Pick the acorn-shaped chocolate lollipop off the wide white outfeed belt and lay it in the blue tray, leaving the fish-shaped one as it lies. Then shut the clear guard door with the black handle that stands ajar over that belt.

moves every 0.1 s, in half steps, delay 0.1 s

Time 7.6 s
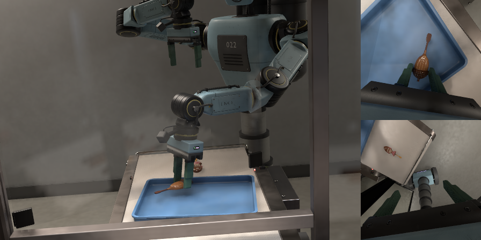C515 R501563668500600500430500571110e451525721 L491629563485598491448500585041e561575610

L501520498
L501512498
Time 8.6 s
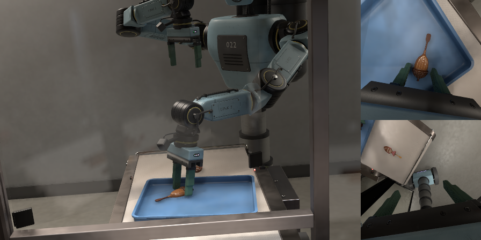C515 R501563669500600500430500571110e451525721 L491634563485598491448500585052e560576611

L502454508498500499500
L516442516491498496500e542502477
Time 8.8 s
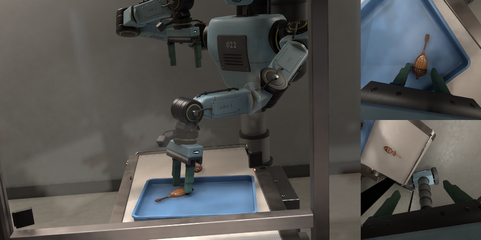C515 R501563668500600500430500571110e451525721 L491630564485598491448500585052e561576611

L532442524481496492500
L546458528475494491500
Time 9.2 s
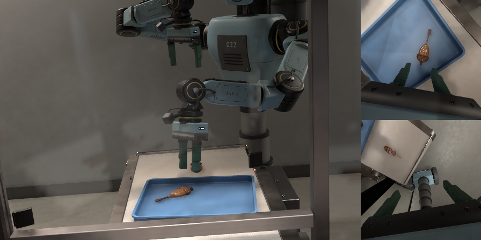C515 R501563669500600500430500571110e451525721 L500619570492595471445520581052e575580605

L561484531466494487500
L562484529466494487500
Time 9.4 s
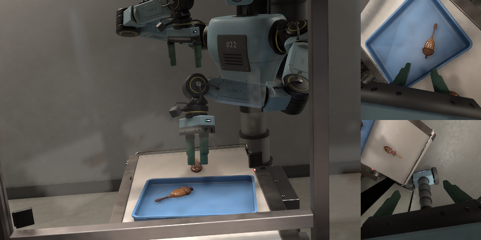C515 R501563668500600500430500571110e451525721 L507617573497591459445533577052e581582604

L562484527466492487500
L561482528466492487500
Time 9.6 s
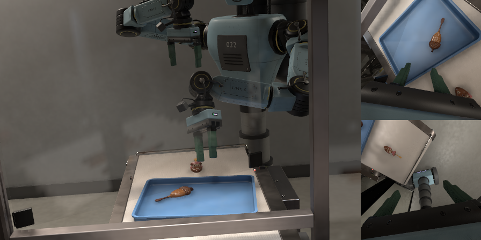C515 R501563669500600500430500571110e451525721 L512615576501587450445542572052e584582604

L558482529467494488500
L548486522473494490500e519486489
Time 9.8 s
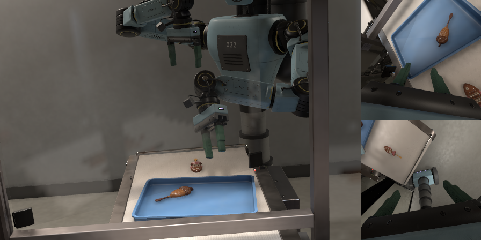C515 R501563669500600500430500571110e451525721 L520613580507577437445556562052e589584603

L533488515481496492500e512460479
L519492508490496493500e504464483
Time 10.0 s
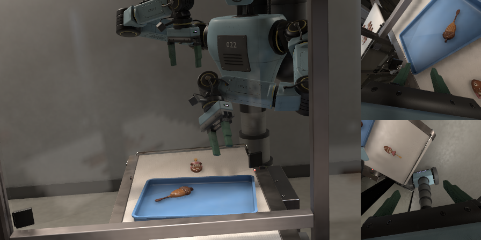C515 R501563669500600500430500571110e451525721 L523612581509573432446561558052e590582603

Le500482493
hold
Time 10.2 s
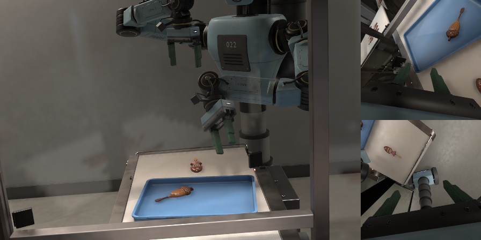C515 R501563669500600500430500571110e451525721 L525611582512571430446564555052e591578601

L500502500500500500500
hold
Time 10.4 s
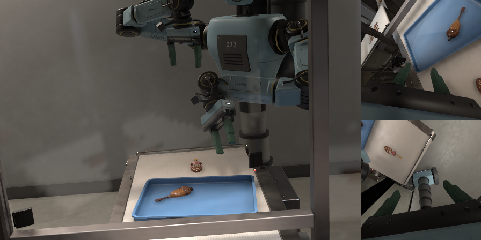C515 R501563669500600500430500571110e451525721 L525611582512571430446564555052e590577600

L501500498500500500460
L514500490500500500460
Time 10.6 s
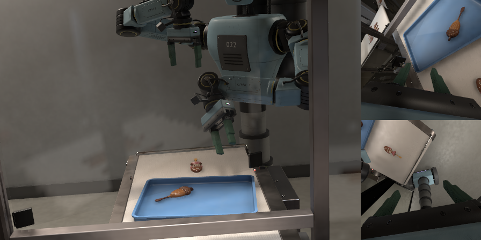C515 R501563669500600500430500571110e451525721 L525611582512571430446564555052e590577600

L532502478500500500460
L545506468500500500473
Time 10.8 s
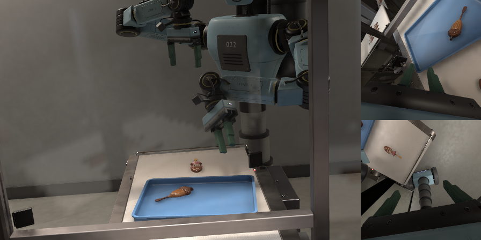C515 R501563669500600500430500571110e451525721 L528612579512571430446564555019e594577600

L553506461
L549504458
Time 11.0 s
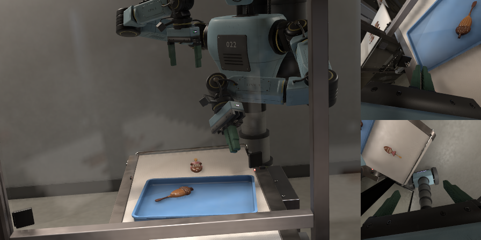C515 R501563669500600500430500571110e451525721 L532612576512571430446564555004e597577599

L543504457
L535504451
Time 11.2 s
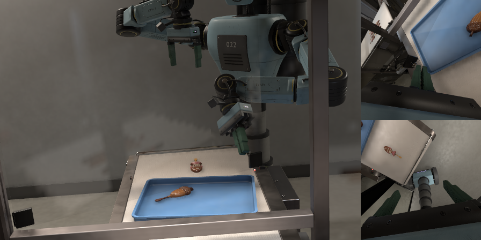C515 R501563669500600500430500571110e451525721 L538613572511571430446564555004e604575599

L530502443
L532500430
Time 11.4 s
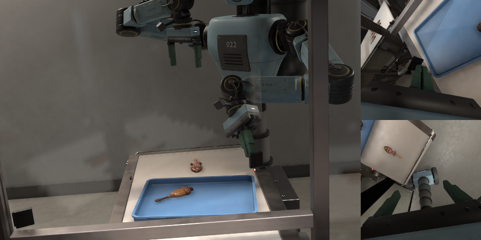C515 R501563669500600500430500571110e451525721 L541613566512571430446564555004e608574598

L533500421e534476496
L532498416
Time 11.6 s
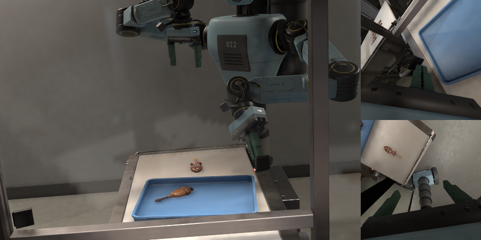C515 R501563669500600500430500571110e451525721 L545613558512571430446564555004e612573598

L528496411
L526498410
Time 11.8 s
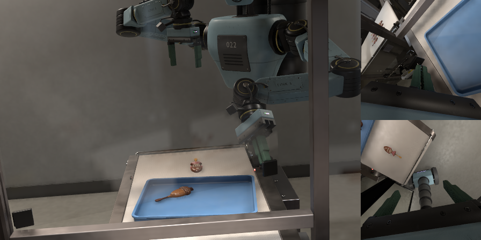C515 R501563669500600500430500571110e451525721 L548613548512571430446564555004e615570598

L525498408
L520500408
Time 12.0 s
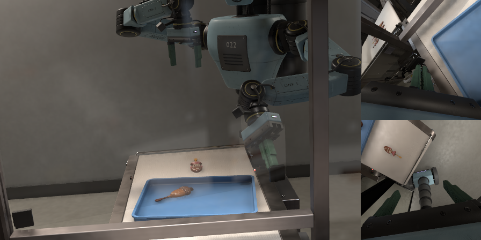C515 R501563669500600500430500571110e451525721 L551613538512571430446563555004e616569598

L516500410
L514500413
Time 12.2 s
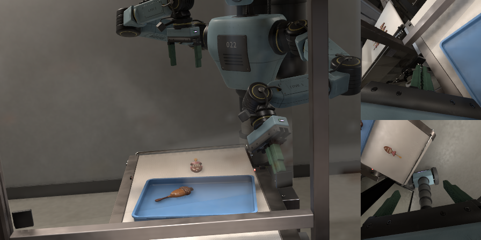C515 R501563669500600500430500571110e451525721 L553613528512571430446563555004e615568597

L510500420
L507500432
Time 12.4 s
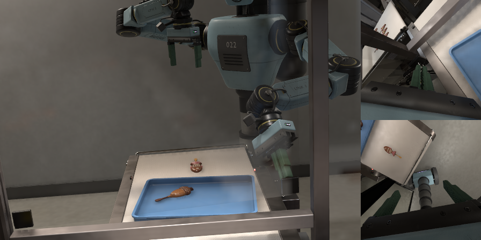C515 R501563668500600500430500571110e451525721 L555613518512571430446563555004e612568597

L503500445
L499498454
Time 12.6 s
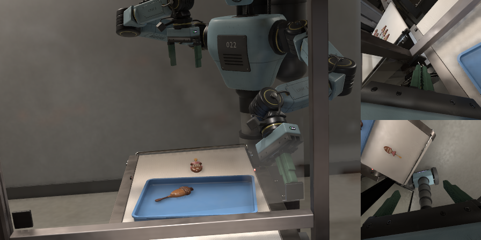C515 R501563668500600500430500571110e451525721 L556613511512571430446563555004e609568596

L498500460
L496502466
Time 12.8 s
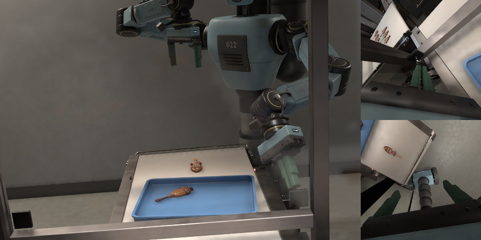C515 R501563669500600500430500571110e451525721 L556613506512571430446563555004e605568596

L498502474
L498500484
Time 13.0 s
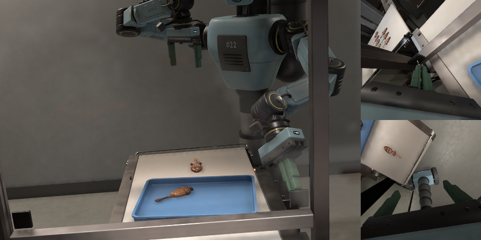C515 R501563669500600500430500571110e451525721 L556613502512571430446563555004e599567596

hold
hold
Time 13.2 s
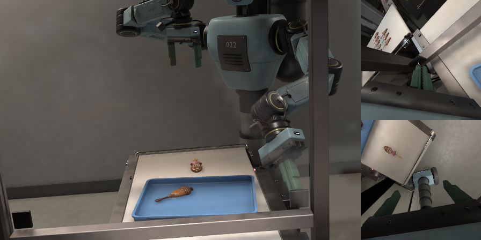C515 R501563669500600500430500571110e451525721 L556613502512571430446564555004e598567596

hold
L499498519500500500540
L501494542500500500540e549496499
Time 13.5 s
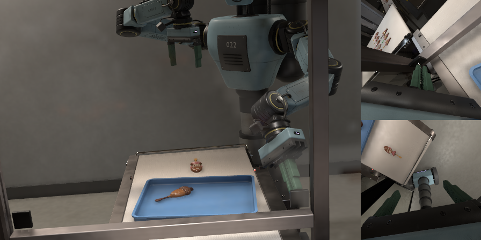C515 R501563669500600500430500571110e451525721 L556613502512571430446564555004e598567596

L502484566500500500540
L502476583500500500540
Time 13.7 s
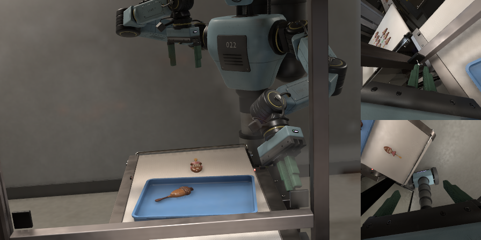C515 R501563668500600500430500571110e451525721 L556612506512571430446564555019e603567596

L500468587500500500527
L501462582
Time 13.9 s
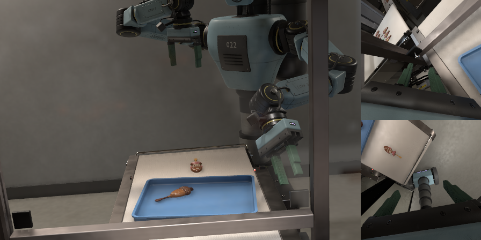C515 R501563669500600500430500571110e451525721 L556608517511570430446564555055e614566596

L500468562
L500478540
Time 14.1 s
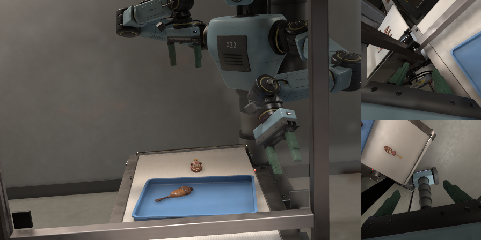C515 R501563669500600500430500571110e451525721 L556604525511570430446564555060e618565597

L500488522
hold
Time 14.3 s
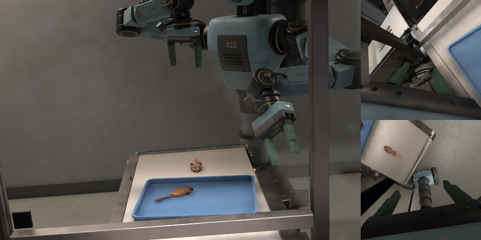C515 R501563669500600500430500571110e451525721 L556602528511570430446564555060e618564597

hold
hold
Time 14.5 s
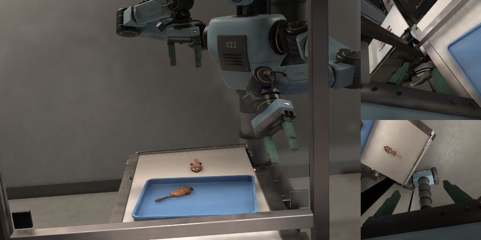C515 R501563669500600500430500571110e451525721 L556602529511570430446564555060e619564597

hold
hold
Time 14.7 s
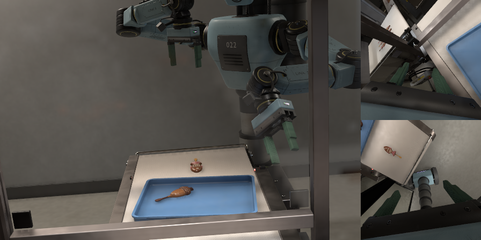C515 R501563669500600500430500571110e451525721 L556602529512570430446564555060e619564597

hold
hold
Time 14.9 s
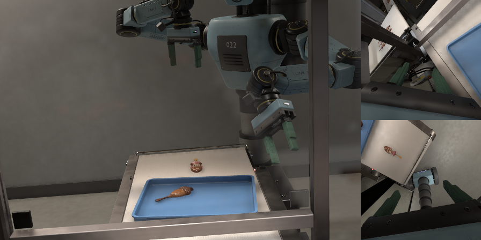C515 R501563669500600500430500571110e451525721 L556602529512570430446564555060e619564597

hold
hold
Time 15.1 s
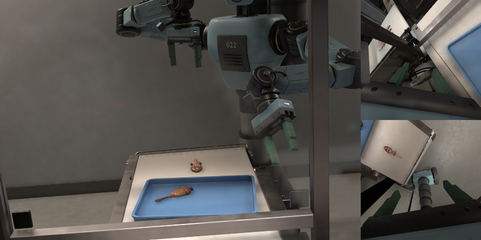C515 R501563669500600500430500571110e451525721 L556602529512570430446564555060e619564597

done
